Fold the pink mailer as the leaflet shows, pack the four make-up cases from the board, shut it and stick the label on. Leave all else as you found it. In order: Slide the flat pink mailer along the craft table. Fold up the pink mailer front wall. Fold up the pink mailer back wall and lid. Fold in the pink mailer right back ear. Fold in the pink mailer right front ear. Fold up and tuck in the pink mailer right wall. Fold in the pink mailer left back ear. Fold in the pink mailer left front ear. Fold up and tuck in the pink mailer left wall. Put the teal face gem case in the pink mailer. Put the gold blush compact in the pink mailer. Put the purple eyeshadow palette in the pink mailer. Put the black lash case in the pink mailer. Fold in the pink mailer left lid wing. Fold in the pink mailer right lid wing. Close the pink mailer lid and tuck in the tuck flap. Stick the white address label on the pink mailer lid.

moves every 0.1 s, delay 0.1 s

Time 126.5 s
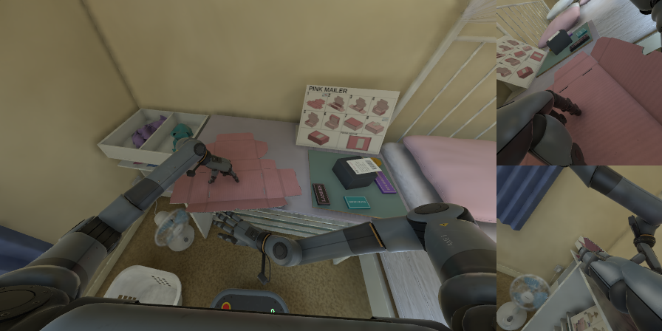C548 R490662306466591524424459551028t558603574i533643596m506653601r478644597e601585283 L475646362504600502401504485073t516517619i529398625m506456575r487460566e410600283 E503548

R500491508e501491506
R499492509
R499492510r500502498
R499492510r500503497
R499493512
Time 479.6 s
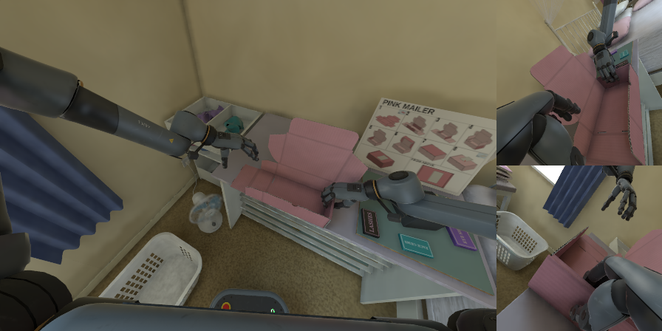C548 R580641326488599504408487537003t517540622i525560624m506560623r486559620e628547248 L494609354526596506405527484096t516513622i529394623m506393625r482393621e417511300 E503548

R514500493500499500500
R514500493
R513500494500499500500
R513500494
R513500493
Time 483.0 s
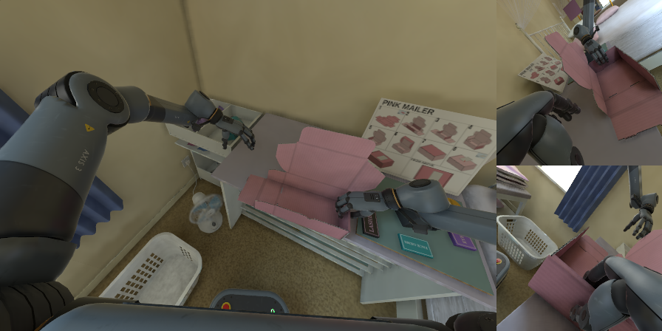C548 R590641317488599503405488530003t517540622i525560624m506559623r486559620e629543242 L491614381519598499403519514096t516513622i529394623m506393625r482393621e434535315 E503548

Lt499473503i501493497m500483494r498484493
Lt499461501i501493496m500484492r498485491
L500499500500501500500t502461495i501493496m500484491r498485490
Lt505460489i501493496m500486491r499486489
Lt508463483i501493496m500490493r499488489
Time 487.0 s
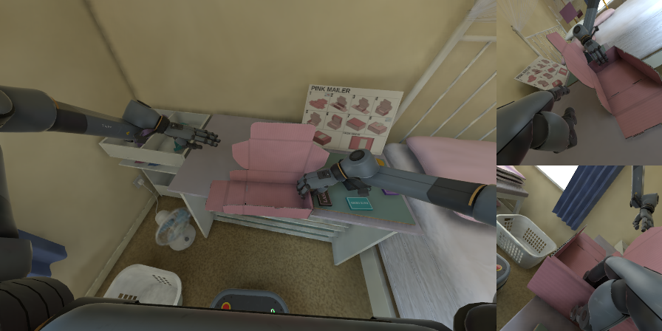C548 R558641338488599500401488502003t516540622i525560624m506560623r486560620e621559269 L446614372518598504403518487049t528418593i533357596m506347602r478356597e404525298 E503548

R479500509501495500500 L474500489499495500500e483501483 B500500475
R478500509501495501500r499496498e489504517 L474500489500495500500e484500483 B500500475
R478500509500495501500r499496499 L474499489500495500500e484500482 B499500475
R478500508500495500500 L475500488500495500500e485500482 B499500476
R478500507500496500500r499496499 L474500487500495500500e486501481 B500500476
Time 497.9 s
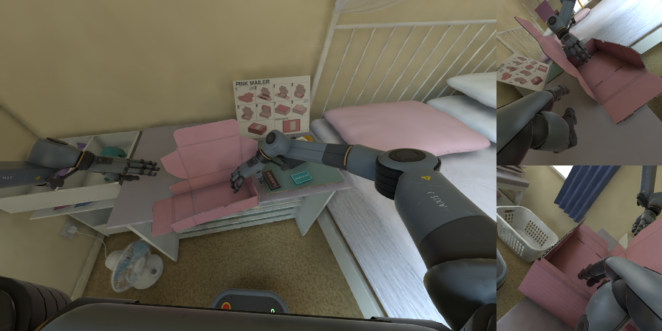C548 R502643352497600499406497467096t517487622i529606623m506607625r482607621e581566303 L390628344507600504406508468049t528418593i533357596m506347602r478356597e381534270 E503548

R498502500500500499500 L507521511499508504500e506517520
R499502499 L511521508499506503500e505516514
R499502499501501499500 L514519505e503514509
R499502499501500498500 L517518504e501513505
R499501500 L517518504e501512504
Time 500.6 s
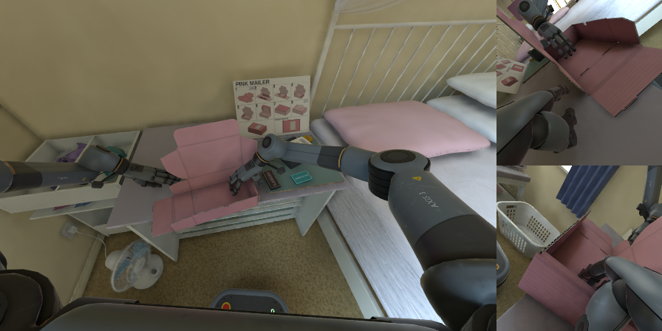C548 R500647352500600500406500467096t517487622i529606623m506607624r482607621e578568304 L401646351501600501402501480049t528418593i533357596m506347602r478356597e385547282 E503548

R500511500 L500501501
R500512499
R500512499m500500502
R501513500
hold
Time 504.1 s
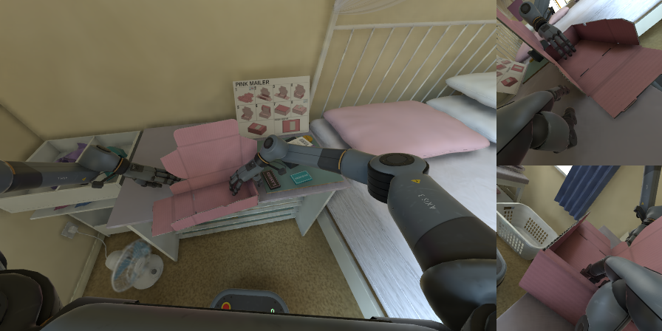C548 R500647352497600500406497467096t517490622i529606623m506607624r482607621e578569304 L401646351501600502402501480049t528418593i533357596m506347602r478356597e384547282 E503548

Rt500502501 L501503498
L504505494
L504506491
L503505491
Rt500502500 L503504491
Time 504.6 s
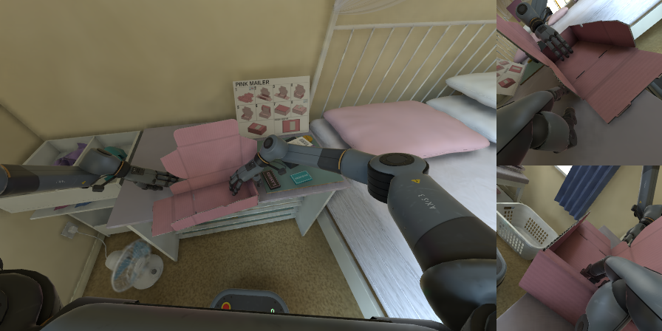C548 R500647352497600500406497467096t517491622i529606623m506607624r482607621e578569304 L402647347501600502402501480049t528418593i533357596m506347602r478356597e383546281 E503548

Rt500501500 L504504491
L504503491
Rm500501502 L505502491
L506502491
L507502492i500500501
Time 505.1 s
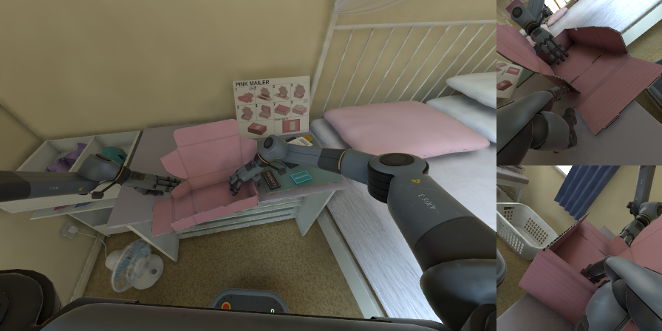C548 R500647352496600500406497467096t518490622i529606623m506607624r482607621e578569304 L405648342501600502402501480049t528418593i533357596m506347602r478356597e382544277 E503548

L508501493
L508501493
Rt500502500 L507501493i500498497
L506501492i501496494
L506500491
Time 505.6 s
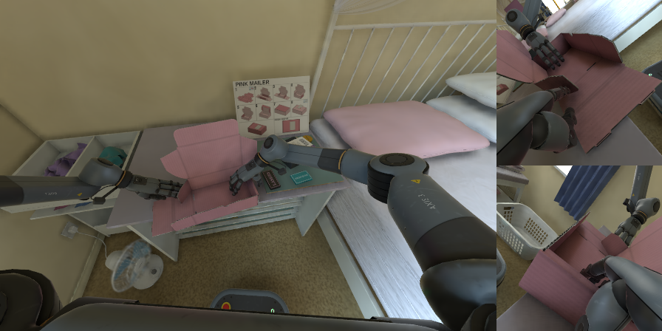C548 R500647352496600500406497467096t517490622i529606623m506607625r482607621e578569304 L409647337501600502402501480049t528418593i533357597m506347602r478356597e380542273 E503548

L505500490500499500500i500497494
L505500491500498500500i500500498
L505501491i500502503
L506501492499499500500i499504507
L507501492499498500500
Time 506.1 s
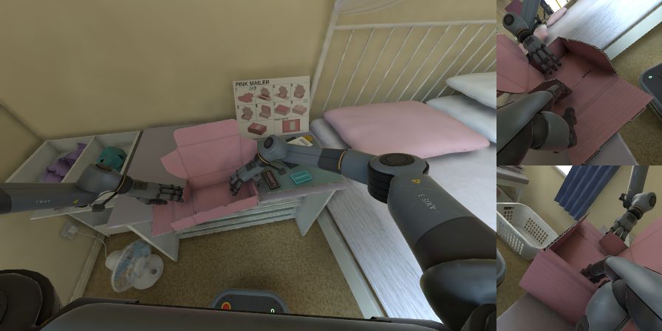C548 R500647352496600500406497467096t518491622i529606623m506607625r482607621e578569304 L412647331500600502402501478050t528418593i534356594m506348602r478356597e379540269 E503548

L508501493500498499500i500502503m500498499
L508501494500498499500i500500499m500498498
L509501495i500499498m500497497
Rt499501500 L509501495500499500500
L509502496500498500500
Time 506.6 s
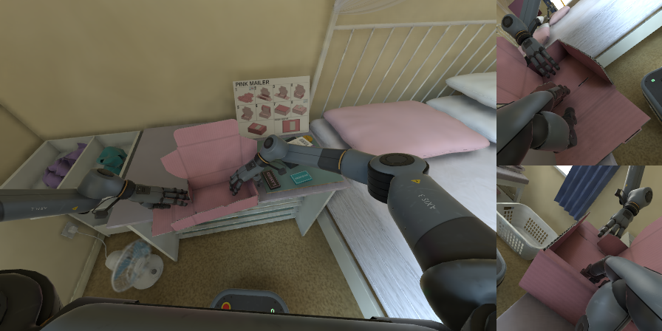C548 R500647352496600500406497467096t517491622i529606623m506607625r482607621e578569304 L417646326501600502403501474050t528418593i533358597m506346600r478356597e378538265 E503548

L510503496m500497495
L511503498499499500500m500495493
L511503499499498500500m500495493
L511503499m500495493
L511503498500499500500m500496493
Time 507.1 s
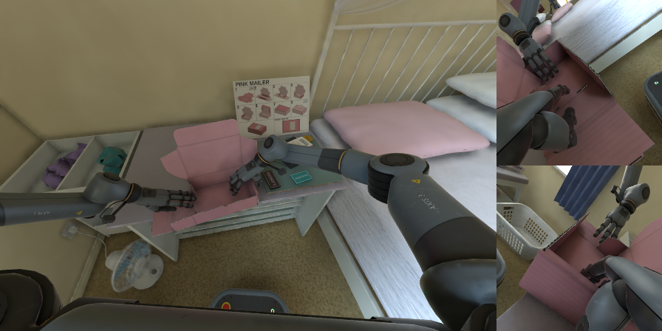C548 R500647352496600500406496467096t517491622i529606623m506607625r482607621e578569304 L423647324500600501404501471052t528418593i533358596m506341594r478356597e377538264 E503548

L512502499500498500500m500498496
L511502500m500499499
L510502503500499499500m500501502
L508502508m500503505r500499499
Rt500501500 L507502511m500505507r500499497
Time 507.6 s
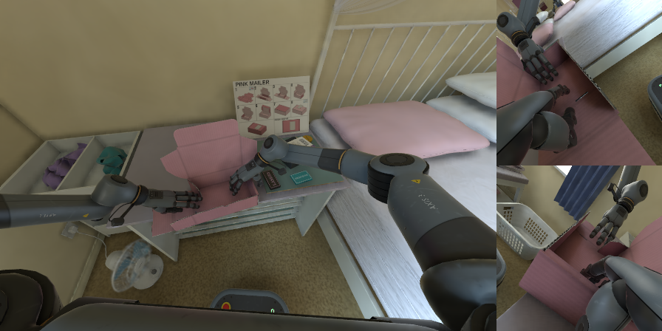C548 R500647352496600500406497467096t517491622i529606623m506607625r482607621e579569304 L429648323501600502405501468052t528418593i533358596m506341593r478356598e378538265 E503548

L506501512r500497495
Rm500501501 L504501508m500503504
Rt500501501
L499502502m500502502r500500501
Lm500501500r501504506
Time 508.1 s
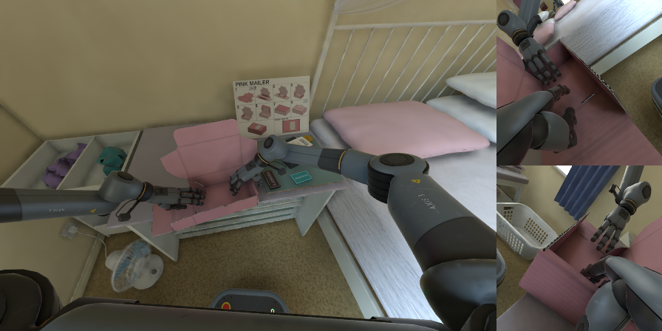C548 R500647352496600500406497467096t517491622i529606623m506607624r482607621e578569304 L432648326501600502405501469050t528418593i533358596m506346601r478354594e379539268 E503548

hold
Lr501505506
L499502503r500503504
L498503504r500500501
Lm500500501r500496496
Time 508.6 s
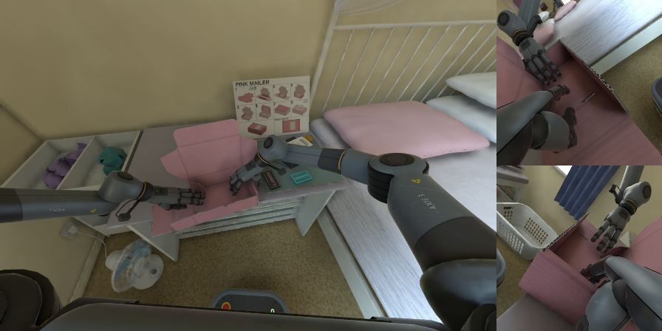C548 R500647352496600500406497467096t517491622i529606623m506607624r482607621e578569304 L432648327501600502405501469049t528418593i533358596m506347601r479359601e379539268 E503548

Lr499495494
hold
Lr499495494
Rt501501500 Lr499496494
Lr499496494
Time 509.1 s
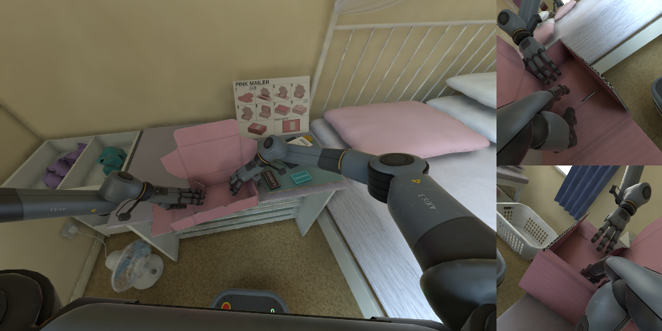C548 R500647352496600500406497467096t517491622i529606623m506607624r482607621e578569304 L432648327501600502405501469049t528418593i533358596m506347602r478354595e379540269 E503548

Lr499496493
hold
Rm500501502 Lr499496493
hold
Lr499496493
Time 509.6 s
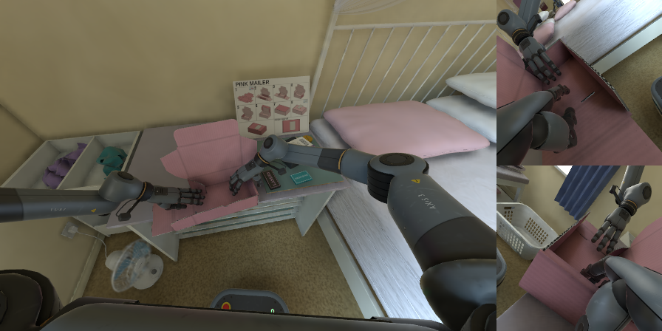C548 R500647352496600500406497467096t518491622i529606623m506607624r482607621e578569304 L432648327501600502405501469049t528418593i533358596m506347602r478352593e379540269 E503548

hold
Rt500501500 Lr499496493
hold
Lr499496493
hold
Lr500496493
hold
Lr500497496
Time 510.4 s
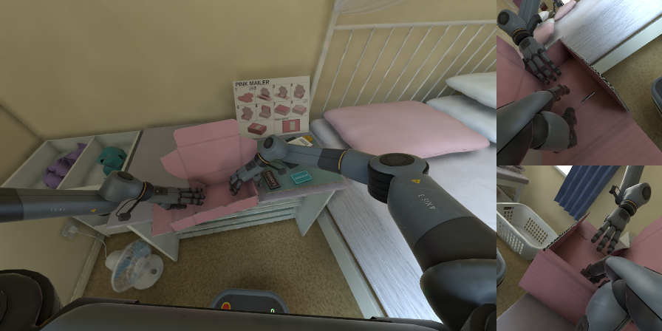C548 R500647352496600500406497467096t517491622i529606623m506607625r482607621e578569304 L432648327501600502405501469049t528418593i533358596m506347602r477349588e379540269 E503548

Lr500499498
Lr500502503
Lr501509512
Lr501511514
Lr501512514
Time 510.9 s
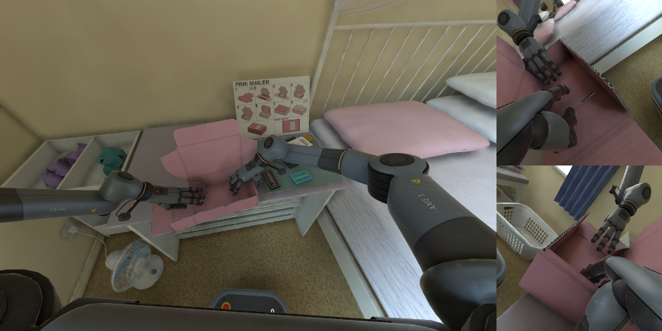C548 R500647352496600500406497467096t517491622i529606623m506607625r482607621e578569304 L432648327501600502405501469049t528418593i533358596m506347602r478351591e379540269 E503548

Lr501511511
Lr501506506
Lr500498498
Lr499489489
Lt500500499r499488487
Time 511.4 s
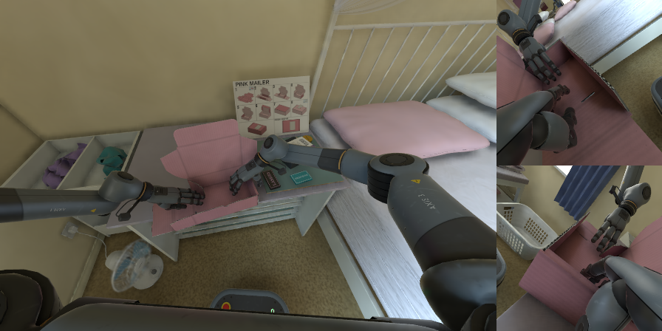C548 R500647352496600500406497467096t517491622i529606623m506607625r482607621e578569304 L432648327501600502405501469049t528418593i533358596m506347602r479365606e379540269 E503548

Rm500501501 Lr499489486
Lt500500499r499491487
Lt500500499r499494492
Lr500501501
Lt500500501r501509513
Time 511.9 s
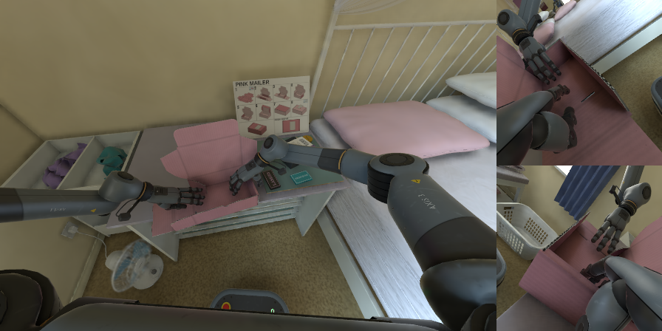C548 R500647352496600500406497467096t517491622i529606623m506607624r482607621e578569304 L432648327501600502405501469049t528418592i533358596m506347602r477348586e379540269 E503548

Lr501509512
Lr500504505
Lr500499498
Lr500496494
Lr499496494
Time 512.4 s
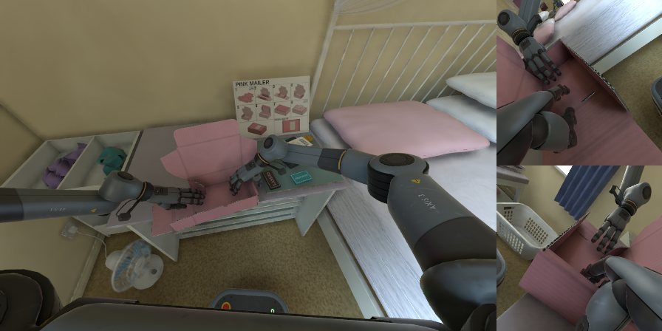C548 R500647352496600500406497467096t517491622i529606623m506607624r482607621e578569304 L432648327501600502405501469049t528418593i533358596m506347602r478357599e379540269 E503548

Lr499496494
Lr500498497
Lr500500501
Lr500503505
Lr501504506
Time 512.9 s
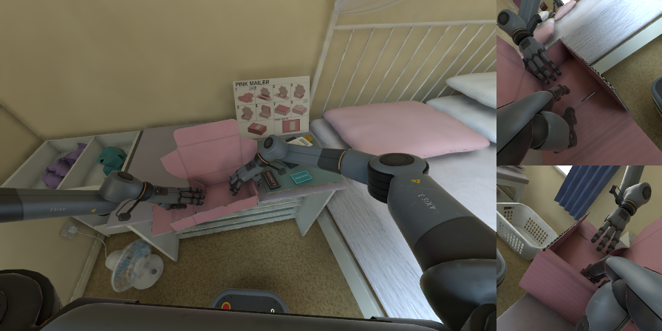C548 R500647352496600500406497467096t517491622i529606623m506607624r482607621e578569304 L432648327501600502405501469049t528418593i533358596m506347602r478353593e379540269 E503548

L492501497499501500500r501507508
L483501491499502500500r501506507
L476500487499503500500r500504504
L475500486500503500500r500498498
L475500486500503501500r500496495
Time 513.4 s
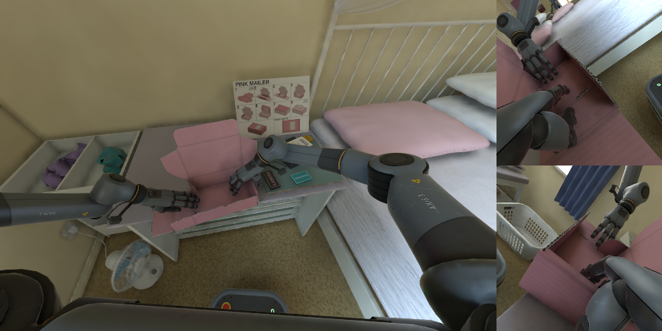C548 R500647352496600500406497467096t517491622i529606623m506607624r482607621e578569304 L426647323501600501404501471049t528418593i533358596m506347602r479361603e377538265 E503548

L476500486499504500500r499496495
L476500485499504500500r500497497
L476499484499504500500t500500499r500498498
L477499483499504500500
L478498484499505500500r500499498
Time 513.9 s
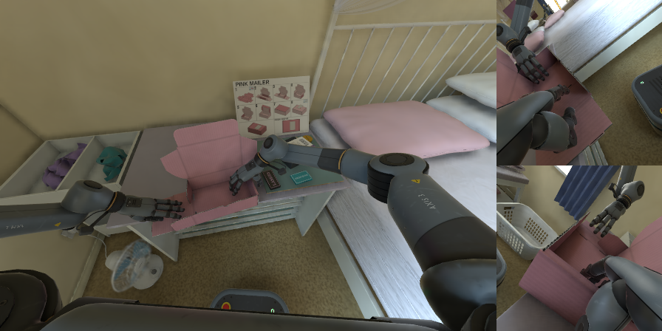C548 R500647352496600500406497467096t517491622i529606623m506607624r482607621e578569304 L413646314500600502402501478049t528418592i533358596m506347602r478355597e376535256 E503548

L480499483499505500500r500496495
L482500482499504500500t500500501
Rm500501502 L488502480500504500500
L496503477500505500500r500500499
L502505474499505500500r500501501
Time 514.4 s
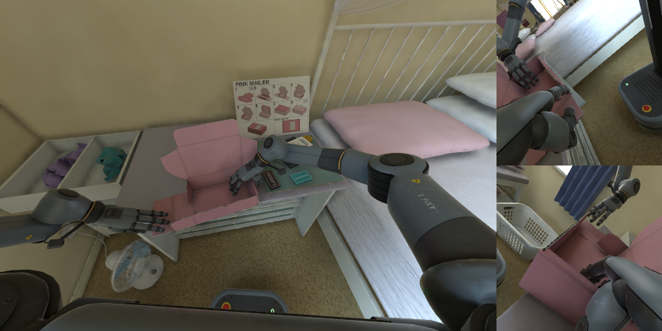C548 R500647352496600500406497467096t517491622i529606623m506607624r482607621e578569304 L403645303501600502401501487049t528418592i533358596m506347602r478353594e376532249 E503548

L505505474499504500500r500502503
L508505476
L510506477
L508504485r500501500
Rm500501501 L503502494r500499499
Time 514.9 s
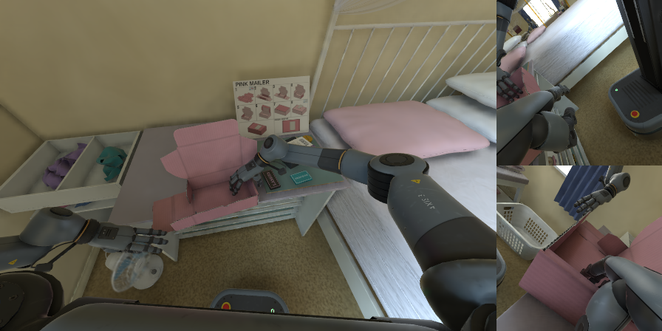C548 R500647352496600500406496467096t517491622i529606623m506607625r482607621e578569304 L407647289500600502400500492049t528418593i533358596m506347602r478355597e376530242 E503548

Lr500500499
L499502502
Lr500501501
hold
hold
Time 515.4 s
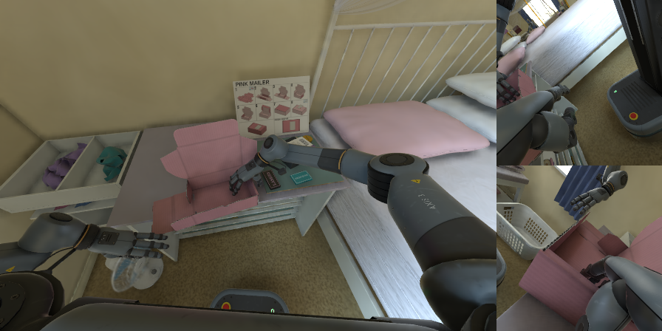C548 R500647352496600500406497467096t517491622i529606623m506607624r482607621e578569304 L408648287500600501400501492049t528418593i533358596m506347602r478356597e377529241 E503548

hold
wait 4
L505501504
Rt501501500 L510502506
L512502506
L512502506
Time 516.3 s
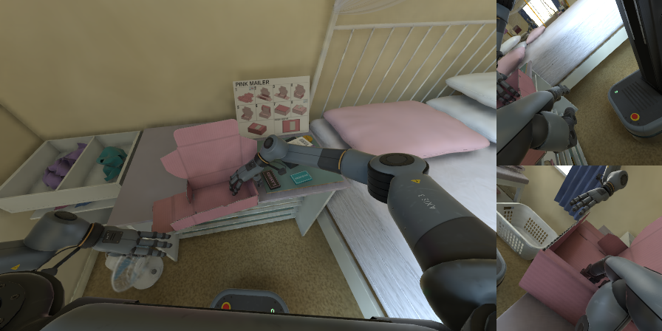C548 R500647352496600500406497467096t517491622i529606623m506607624r482607621e578569304 L411648288500600501400501492049t528418593i533358596m506347602r478356597e376530242 E503548

L512502506
L511502506
L508502509
Rm500500502 L505501512
L501501514
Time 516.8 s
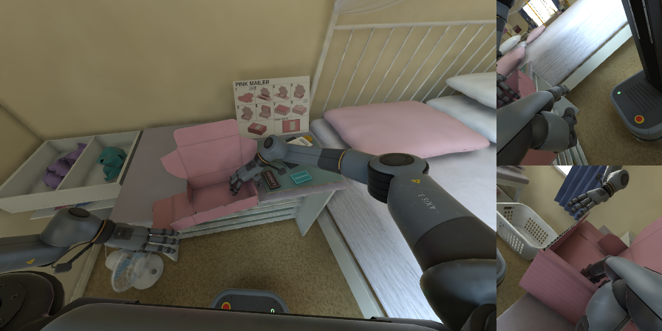C548 R500647352496600500406497467096t518491622i529606623m506608624r482607621e578569304 L416648291500600501400500492049t528418593i533358596m506347602r478356597e376531245 E503548

L499501515500499500500
L499501515500498500500
L498501515500497500500
Rm500500501 L499501515500496500500r500500499
L502501515499496500500
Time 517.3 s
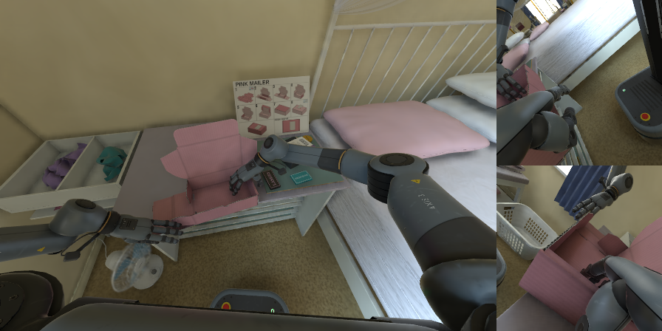C548 R500647352496600500406497467096t518491622i529606623m506607625r482607621e578569304 L417648298500600501401500489049t528418593i533358596m506347602r478356597e376533249 E503548

L503501515499496500500r500499498
Rt500501501 L504501514500495500500r500498498
L502501514500495500500r500499500
L501500515500496499500r500501503
Rm500500502 L500499516500496499500
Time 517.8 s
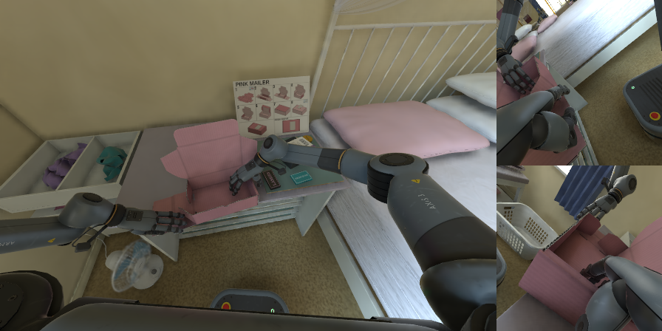C548 R500647352497600500406497467096t518491622i529606623m506607624r482607621e578569304 L418648305500600501402500481049t528418593i533358596m506347602r478355597e376534252 E503548

Rt500501500 L501499515500496500500
L502500515500497500500r500496495
L503500515500497500500
Rt500502500 L504500515500496500500r499495494
L505501514500496500500r499496494
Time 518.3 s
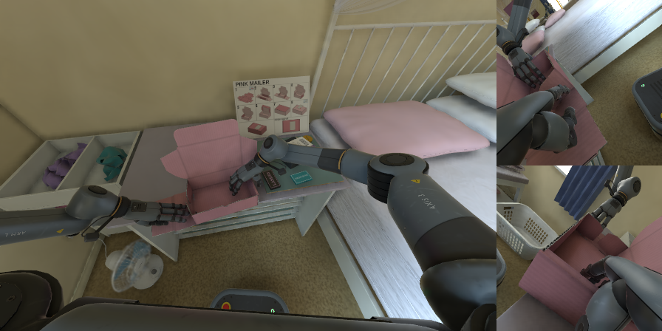C548 R500647352496600500406497467096t518491622i529606623m506607624r482607621e578569304 L420647312500600501403501475049t528418593i533358596m506347602r478354595e376536255 E503548

Rt500501500 L506502512499496500500m500500499r500496494
Rm500500502 L507502512499497500500m500499498r500499498
L507502513500497500500m500498496r500498497
L508503513m500497496r500496494
L508503513m500496496
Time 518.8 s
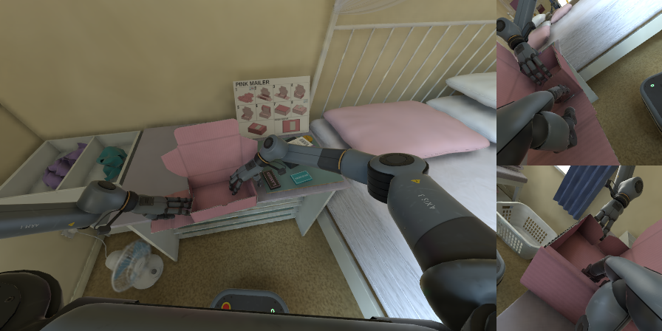C548 R500647353496600500405497468096t518491622i529606623m506609625r482607621e579569304 L424647317501600501405501470049t528418593i533358596m506348601r478352593e376537258 E503548

L508502513m500499499r499496493
Rt498502500m500497501 L509501513i500498499m500501502
Rm500496502 L509501511500497500500i500499500m500502503
L510501508i500498498r500497495
Rm500494502 L510501505r500497494
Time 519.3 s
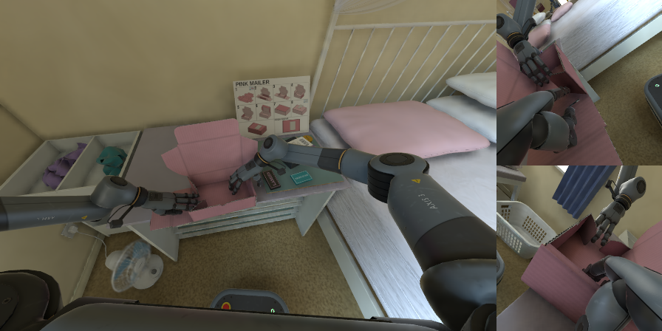C548 R500647353497600501405497469096t518491622i529606623m506610624r482607621e579569304 L429648321500600501405500470050t528418593i533357597m506346600r477350590e377539263 E503548

L512502501i501496494
Rm500493502 L512502498r500498497
L507501498r500501501
Rm500492503 Li501495494r500503505
Rt498502501 Lr501506508
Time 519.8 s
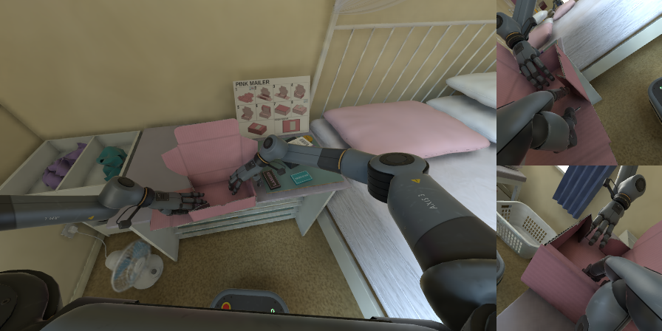C548 R500648353497600501405497469096t518491622i529606623m506610624r482607621e579569304 L434648321500600501405500468050t528418593i533356595m506347601r477349589e378540265 E503548

Rm500491503 L500501501i501496494r501506507
Lr501506507
Rt498502500m500491503 Li500501501r501507507
L501500501i500504504r501506506
Rm500491503 Li499507508r500502503
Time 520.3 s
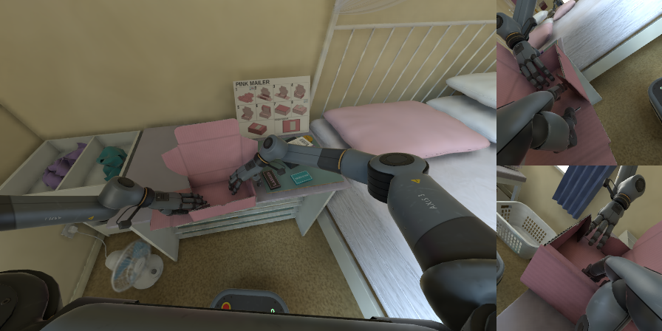C548 R500647353497600501405497469096t517490622i529606623m506609624r482607621e579569304 L435648321500600501405501468052t528418593i534353591m506347601r479360601e378540265 E503548

R502515497m500490503 Li499511512r500497498
L500501501i499507508r500495496
Li499505506r500497496
Rt499502500m500489503
Rt500502500 Li500498499
